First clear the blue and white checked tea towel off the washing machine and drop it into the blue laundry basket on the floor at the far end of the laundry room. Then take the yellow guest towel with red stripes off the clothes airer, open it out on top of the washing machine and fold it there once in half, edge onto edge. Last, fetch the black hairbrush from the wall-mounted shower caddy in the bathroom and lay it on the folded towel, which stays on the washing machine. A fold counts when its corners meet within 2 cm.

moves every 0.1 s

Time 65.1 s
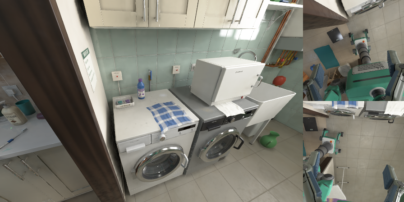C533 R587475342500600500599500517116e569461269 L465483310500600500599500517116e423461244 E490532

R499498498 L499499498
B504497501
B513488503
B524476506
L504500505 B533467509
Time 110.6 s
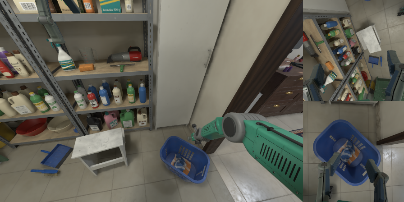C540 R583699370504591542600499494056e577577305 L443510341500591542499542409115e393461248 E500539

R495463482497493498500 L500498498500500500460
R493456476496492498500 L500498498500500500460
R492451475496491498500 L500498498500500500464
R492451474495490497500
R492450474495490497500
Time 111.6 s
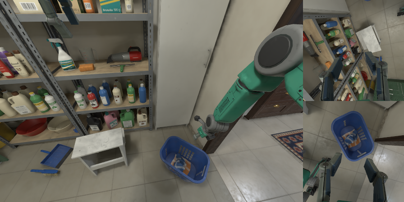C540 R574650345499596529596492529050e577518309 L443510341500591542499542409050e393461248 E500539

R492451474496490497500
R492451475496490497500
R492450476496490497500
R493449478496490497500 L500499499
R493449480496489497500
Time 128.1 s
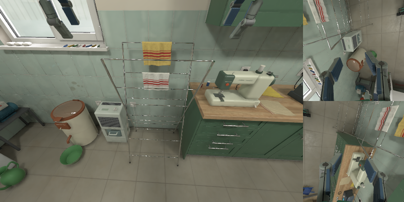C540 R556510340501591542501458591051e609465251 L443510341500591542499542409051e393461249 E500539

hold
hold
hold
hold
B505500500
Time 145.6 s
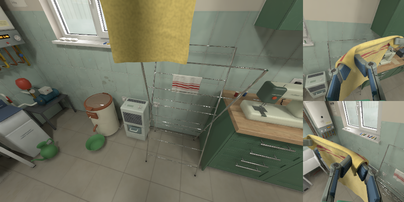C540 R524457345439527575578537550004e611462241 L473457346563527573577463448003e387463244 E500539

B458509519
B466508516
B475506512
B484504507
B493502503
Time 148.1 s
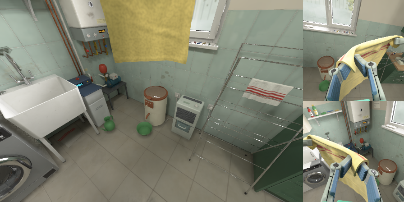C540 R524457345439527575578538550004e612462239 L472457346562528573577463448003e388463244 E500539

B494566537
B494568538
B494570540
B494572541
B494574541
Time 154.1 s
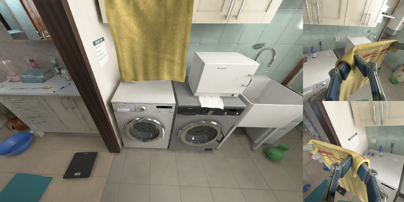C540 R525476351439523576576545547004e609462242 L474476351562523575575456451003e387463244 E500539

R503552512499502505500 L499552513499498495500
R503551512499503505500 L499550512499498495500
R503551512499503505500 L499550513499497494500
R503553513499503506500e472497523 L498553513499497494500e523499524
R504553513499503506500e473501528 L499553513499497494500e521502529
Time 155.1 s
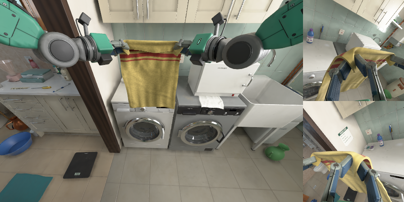C540 R525528361445517582569564533004e586462261 L474528362558517580568436465004e405465265 E500539

R502536486488511508500 L496536486489489493500
R501534483488512508500 L495534484488488492500
R501534482487512508500 L494534483487487492500
R501534483487512509500 L494534483486487492500
R502534483487513509500 L494533483486487492500
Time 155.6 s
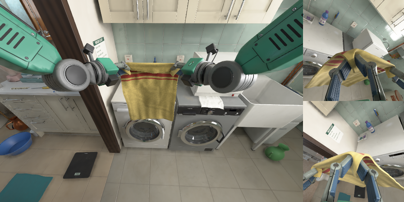C540 R523548354459529586560580502004e575463266 L474548354544529585561421496004e415465269 E500539

R502534483486513508500 L494533483487488492500
R502533483486513508500e480506509 L494534483487488492500
R502533483487513508500e482507511 L494534483486487492500
R502534482487513508500e485509513 L493534482486487492500
R503534482487513509500e487510514 L493534482487487492500
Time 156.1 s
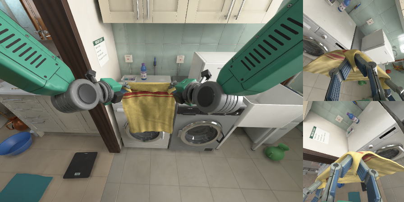C540 R521566345470544585545585472004e566466271 L473566346533544584546415526003e420468275 E500539

R503534482486513509500 L493534482487487492500
R503534483486513508500 L493534483486487492500
R503534483487513508500 L493534482486487493500
R504533482487513508500 L493534482486487493500e506514517
R504533481486513508500 L493534482487487493500e504516518
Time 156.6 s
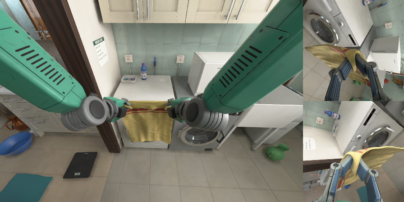C540 R519581338477557579526581448004e562473279 L473581339525558578528419551003e423474283 E500539

R504534482486513508500 L493534482487487492500e500518519
R504533483487513508500 L492533482487487493500e497519519
R504532483488513507500 L492531483487487493500
R505526486490511505500 L492526486489489495500
R506518489492508504500 L493519489492492497500
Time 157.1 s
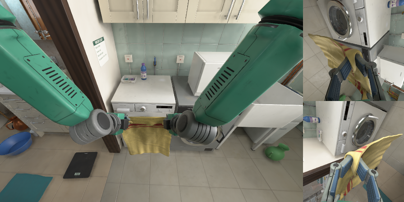C540 R517599330482571568503569428004e561482289 L472599331521571567505431572003e422484292 E500539

R507510493495506502500 L493510492495494499500
hold
R508501497
hold
hold
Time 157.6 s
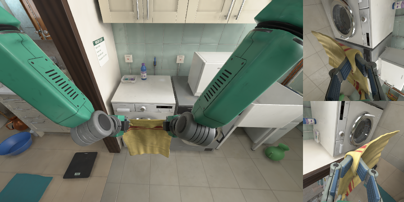C540 R517600329482573566500567426004e562484290 L472600330520573565502433574003e422486294 E500539

hold
hold
hold
hold
hold
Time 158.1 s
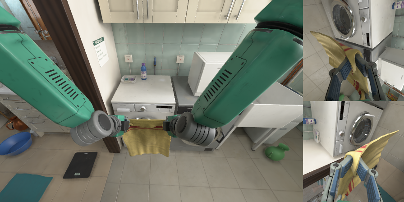C540 R517600329482573566500567426004e562484290 L472600330520573565502433574003e422486294 E500539

hold
hold
hold
hold
hold
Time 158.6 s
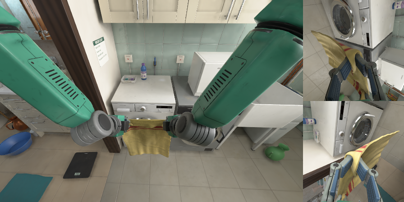C540 R517600329482573566500567426004e562484290 L472600330520573565502433574003e422486294 E500539

hold
hold
hold
hold
hold
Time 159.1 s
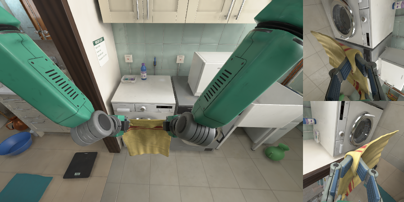C540 R517600329482573566500567426004e562484290 L472600330520573565502433574003e422486294 E500539

hold
hold
hold
hold
hold
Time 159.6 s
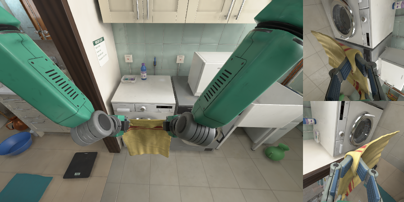C540 R517600329482573566500567426004e562484290 L472600330520573565502433574003e422486294 E500539

hold
hold
B501500500
B506501500
B514501499
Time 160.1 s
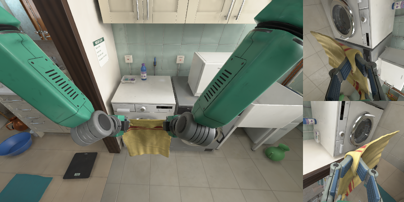C540 R517600329482573566500567426004e562484291 L472600330520573566502433574003e422486294 E500539

B523502499
B531502499
B539503499
L493501499 B546503498
B552504498
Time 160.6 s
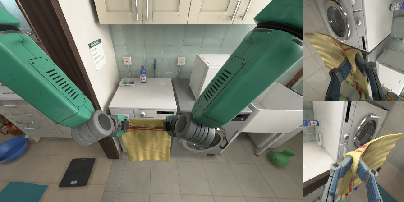C540 R517600329482573566500567426004e562484291 L472600330520573566502433574003e422486294 E500539

B558504498
B562504498
B567505498
B570505498
B572505497
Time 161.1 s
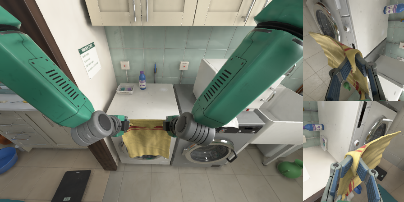C540 R517600329482573566500567426004e562484287 L472600330520573565502433574003e422486290 E500539

B572505497
B572505497
B570505498
L494500497500498501500 B568505498
B565505498
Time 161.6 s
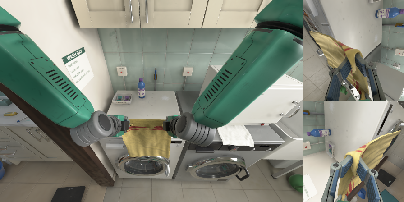C540 R517601329482573566500567426004e562484290 L472600329520573565502433574003e422486294 E500539

B561504498
R508499498 B556504498
B549503498
B543503498
B535503498
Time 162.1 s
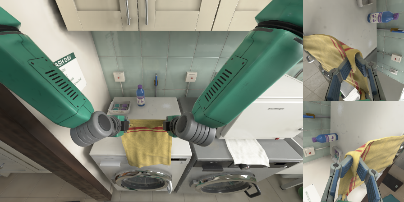C540 R517600328482573566500567426004e562483288 L472601329520573565502433574003e422486291 E500539

B528502499
L493499497 B519501500
B510501500
hold
hold
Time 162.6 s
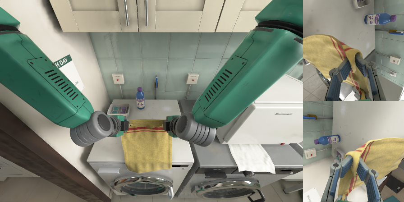C540 R517600328482573566500567426004e562483290 L472600329520573565502433574003e422486294 E500539

hold
hold
hold
R501499500500500500500 L501499499500500500500
hold
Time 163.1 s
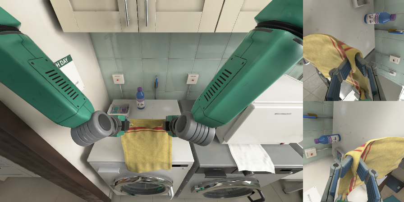C540 R517600329481573566500567426004e562484290 L473600330521573565502433574003e421486294 E500539

L498499498
R503503501 L497503502
R503510509 L496510510
R502520519500502499500 L496520519499499502500
R502529529500502498500 L496529528499498502500
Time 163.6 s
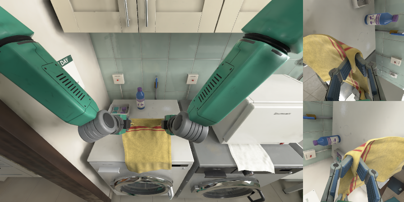C540 R516604334482572566499568426004e561488294 L473604335521573565502433574003e422490297 E500539

R501535534499502498500 L495535534500498502500
R501536536499502498500 L495537536500498502500
R501537536500502498500 L495537536500498502500
R501536536500502498500 L495536535500498502500
R502535535500502499500e490540515 L495535535
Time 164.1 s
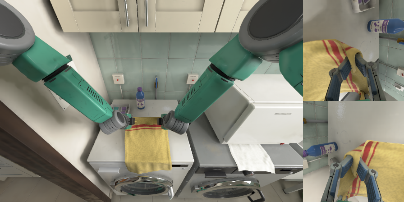C540 R515625355486574566499567426004e557507304 L472625356517573566501433574003e425508307 E500539

R503533533500502500500 L496533533500498501500
R503531531500502500500 L497531531
R504530530 L497530530500498501500
R504529530500502500500 L497529530
R505529530 L497529530500499500500
